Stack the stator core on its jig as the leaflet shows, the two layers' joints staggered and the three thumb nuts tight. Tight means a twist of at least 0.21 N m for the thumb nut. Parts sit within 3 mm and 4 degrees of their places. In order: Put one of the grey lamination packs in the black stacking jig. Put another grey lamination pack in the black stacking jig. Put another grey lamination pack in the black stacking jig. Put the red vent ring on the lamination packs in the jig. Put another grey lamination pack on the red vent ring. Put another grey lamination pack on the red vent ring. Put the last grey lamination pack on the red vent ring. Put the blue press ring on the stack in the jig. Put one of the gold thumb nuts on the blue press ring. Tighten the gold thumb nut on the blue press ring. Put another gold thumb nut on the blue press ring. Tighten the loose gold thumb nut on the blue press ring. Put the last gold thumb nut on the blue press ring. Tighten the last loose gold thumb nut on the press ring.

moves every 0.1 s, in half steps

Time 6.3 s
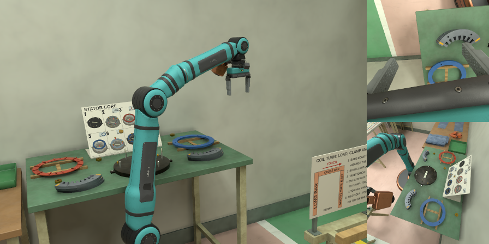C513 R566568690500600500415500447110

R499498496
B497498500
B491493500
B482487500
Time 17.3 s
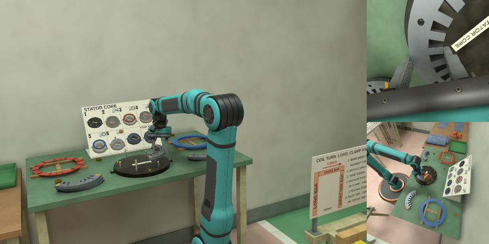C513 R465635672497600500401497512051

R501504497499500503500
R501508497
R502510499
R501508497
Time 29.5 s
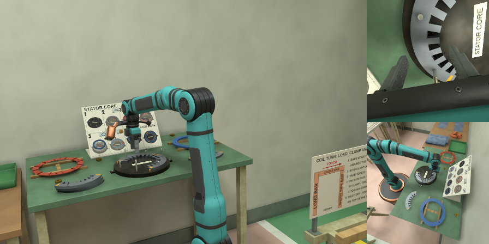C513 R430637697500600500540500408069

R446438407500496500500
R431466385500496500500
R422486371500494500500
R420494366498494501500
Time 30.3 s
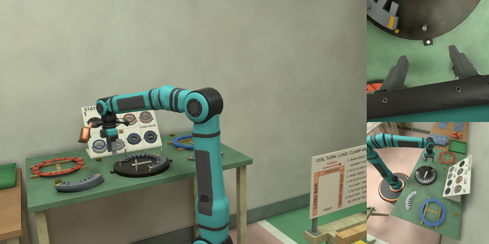C513 R406629658500600500545500411069

R419502364498494501500
R419508364498494501500
R419514364498494501500
R422522367
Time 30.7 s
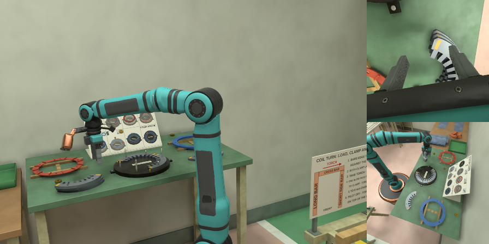C513 R393631636501600500548500412069

R429526379499496503500
R440526397499496503500
R456520422498496501500
R469514445
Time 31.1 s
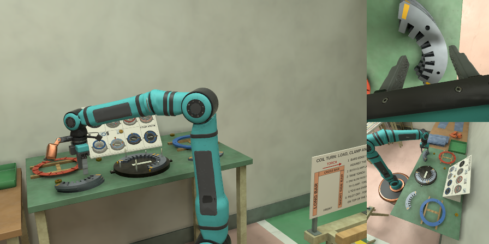C513 R382635618500600500550500413069

hold
R493502486
hold
R501498497
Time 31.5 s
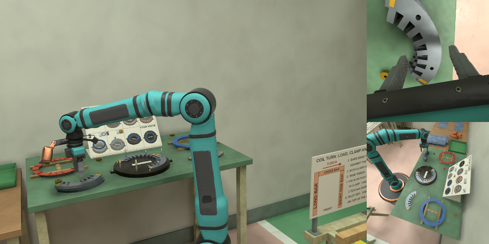C513 R380636614501600500550500414069

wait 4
R504498500
hold
hold
R504496500
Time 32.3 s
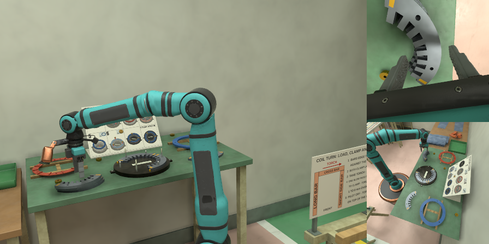C513 R380636614500600500550499414069

hold
hold
R502508499
R502520499
R504540499
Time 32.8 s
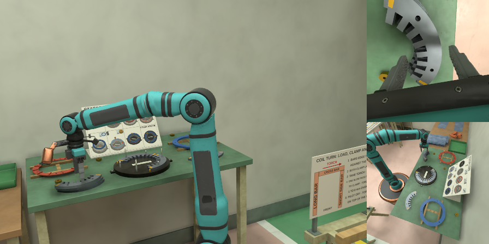C513 R380638614500600500550499414069

R504554500
R504552500
R504540500
R504524499501500502500
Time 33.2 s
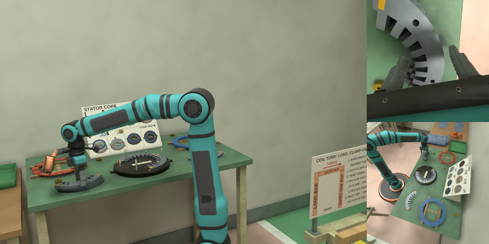C513 R380646614501600500550499414069

hold
hold
R502498499
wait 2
R502496499500500500460
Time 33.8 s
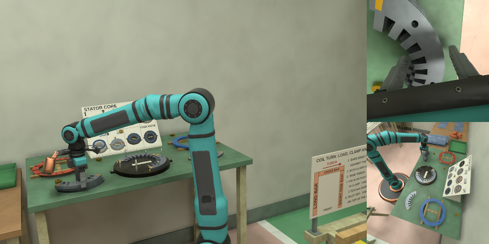C513 R380647614500600500550500414069

R502496499500500500460
R502498499500500500460
R502498499500500500490
R502492499500500500490
R502480499500500500490
R505458502500502500500
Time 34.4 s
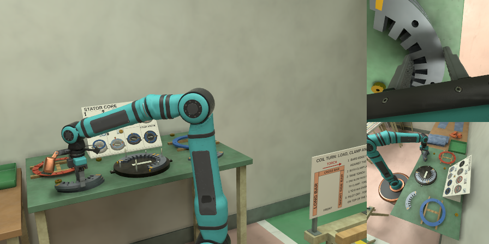C513 R380647614500600500550500414051

R511426507501506502500
R527408522501518502500
R551402545501536502500
R577424567500554500500
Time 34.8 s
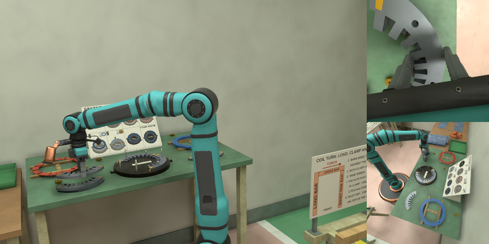C513 R384635617500600500542500409051

R598452585500570500500
R610478595502578499500
R617492601502582499500
R620496603502584499500
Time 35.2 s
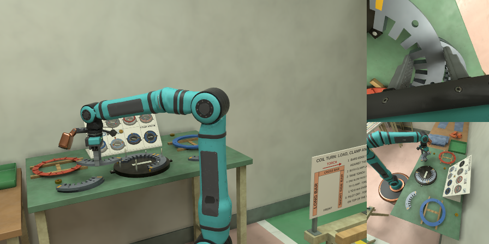C513 R400630632500600499501499400051

R620498603502584499500
R613498596504578499500
R601498588504570499500
R582498570504556499500
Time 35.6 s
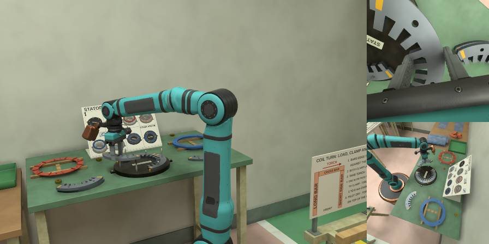C513 R418631648499600499457499410051

R559496550502542499500
R537494531502526499500
R520494514
hold
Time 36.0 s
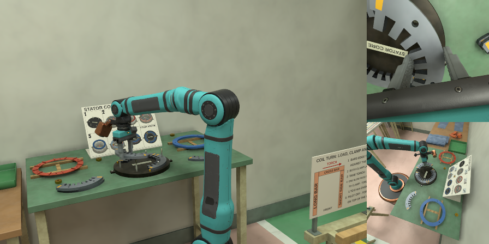C513 R426631655499600500440499420051

hold
R502494499
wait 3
R502496499
R504500499
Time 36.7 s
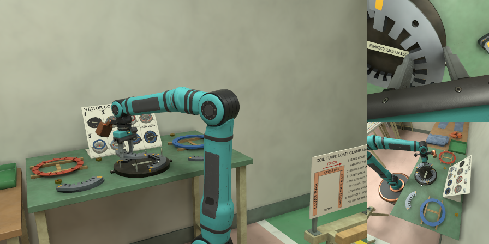C513 R426631655500600500440500420051

R504504499502500499500
R502508499503500497500
R501512497507500495500
R499516498507500497500
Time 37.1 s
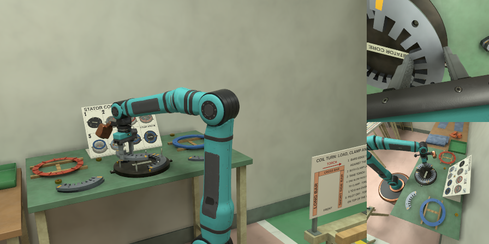C513 R426634655501600501440501420051

R499518498
R501516497504500500500
R501514497
R502512499
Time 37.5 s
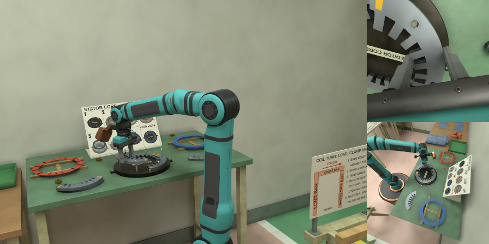C513 R426638655501600504440504420051

R502510499498500501500
R503512501494500502500
R504516500494500502500
R504522499494500502500
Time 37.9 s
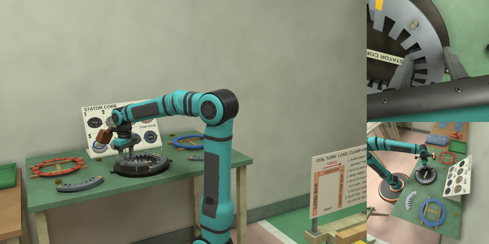C513 R426641655500600501440501420051

R504526499
R502528499
R502524499
R502518499
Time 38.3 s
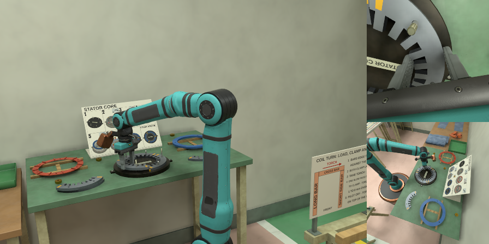C513 R426646655500600500440500420051

R502508499
R502500499
hold
hold
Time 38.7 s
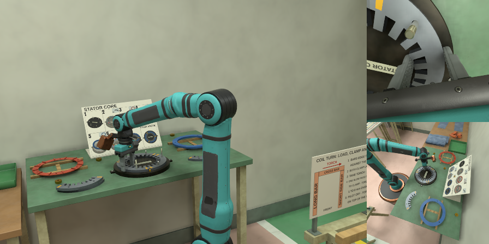C513 R426648655500600500440500420051

hold
R502498499500500500516
hold
hold
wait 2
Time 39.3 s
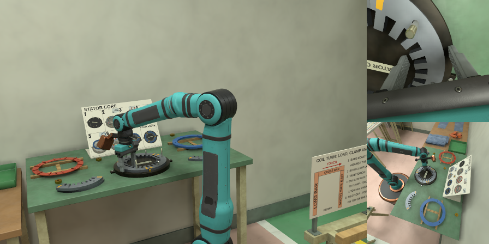C513 R426648655500600500440500420067

R502488499
R502472499
R500444500
R494420500500496500479
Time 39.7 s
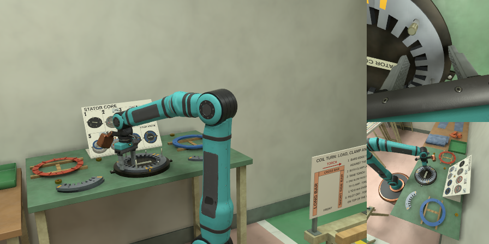C513 R426645655500600500440500420067

R471408507500474500500
R440412516500448500500
R402438528500418500500
R375468536500398500500
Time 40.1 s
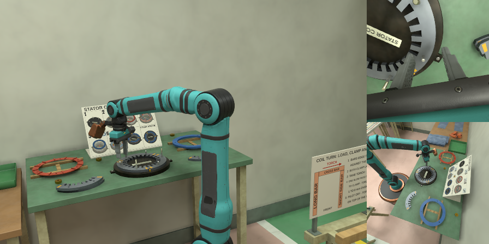C513 R418631658500600500461500408046

R358488543500384500500
R352498543500378500500
R352502543500378500500
R352508543498378501500
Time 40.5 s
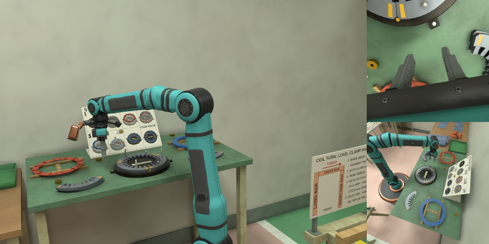C513 R394629665500600500527500404046

R353520542498380501500
R360532542498382501500
R375538536501394502500
R394540531501410502500
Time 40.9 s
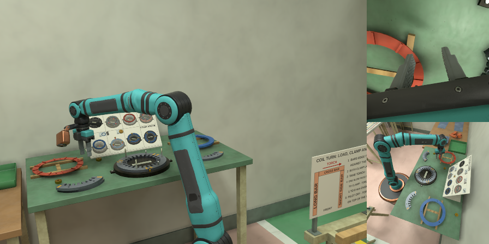C513 R371634672501600500581499442046

R423532522501434502500
R448522515500456500500
R473510508500476500500
hold
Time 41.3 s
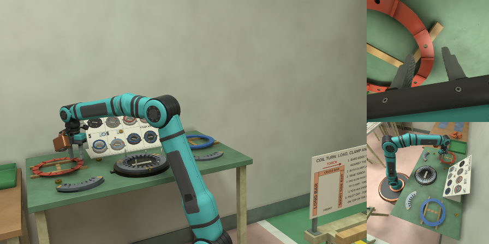C513 R360639675501600500595499470046

R498498501
hold
hold
R502508499
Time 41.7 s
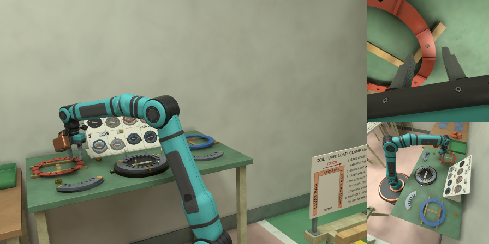C513 R359639675500600500596500471046

R502518499
R503538501
R503552501
R504552500
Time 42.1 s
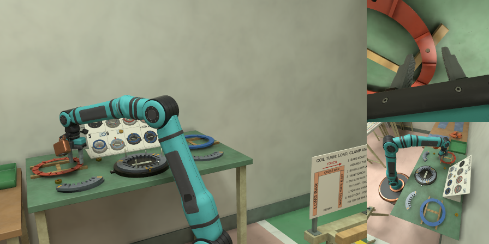C513 R359646675501600500596499471046

R504542499
R504522499
R502510499
hold
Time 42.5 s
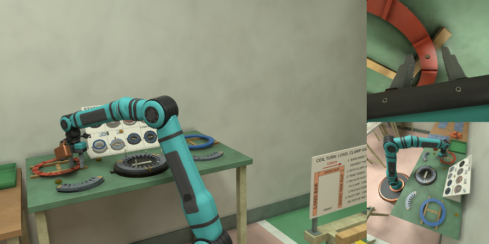C513 R359650675500600500596500471046

hold
R502498499500500500460
R502498499500500500460
R502498499500500500460
R504498499501500502490
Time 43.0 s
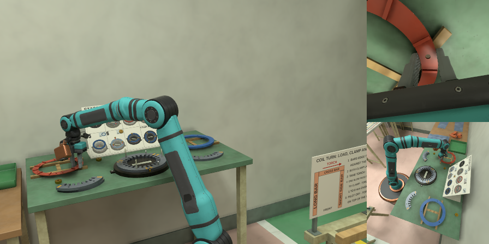C513 R359650675500600500596500471029

R502496499501500502490
R502484499500500500490
R504466500
R510434498500504500500
R521406494501510502500
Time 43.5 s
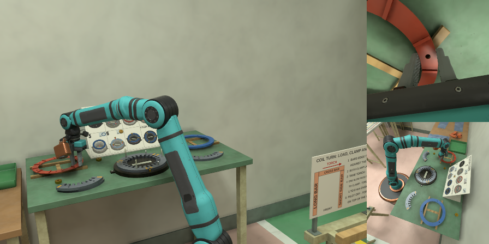C513 R359646675501600500596499471029

R552398480501526502500
R589408469501544502500
R624440456501560502500
R646468450501572502500
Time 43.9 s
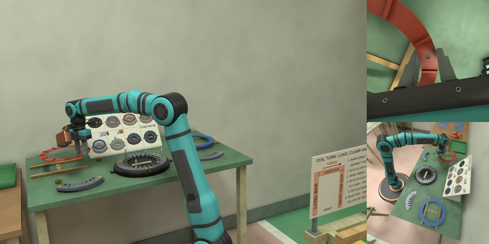C513 R371632671500600500587500451029

R657490446501578502500
R661498444500580500500
R664500441500580500500
R664500441500580500500
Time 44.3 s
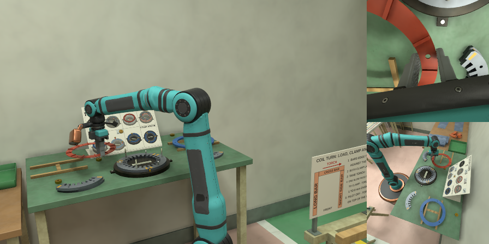C513 R397631662500600500557500417029

R664500441501580502500
R661500444501580502500
R651500448500574500500
R634500452502566499500
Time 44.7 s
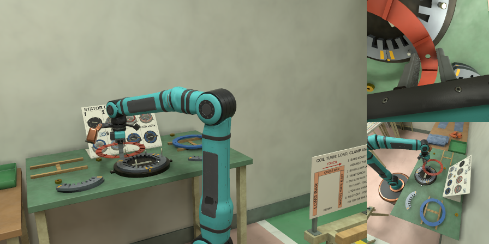C513 R423632653499600499514500401029

R602500464501550497500
R571498473502534499500
R537498486502518499500
R517498494
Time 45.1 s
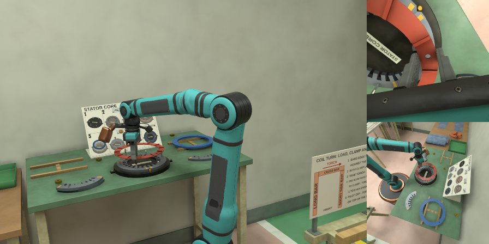C513 R437632648499600500489500401029

hold
hold
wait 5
R502500499
R502504499
